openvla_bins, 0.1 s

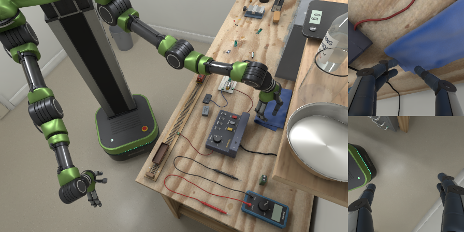R -357 344 1055, 11 55 83, 8 83 -56, 126, tips 0 -75 146, 12 74 147, -12 74 147. L 409 -4 955, 22 78 59, 91 -38 15, 34, tips 0 26 146, 12 -25 147, -12 -25 147. Camera 1741, -11 -55 -83

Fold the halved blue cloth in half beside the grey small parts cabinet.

128 128 128 128 128 128 255 128 128 128 128 128 128 128 128 128 127 131 129 123 120 119 70 128 128 128 128 128 128 128 128 128
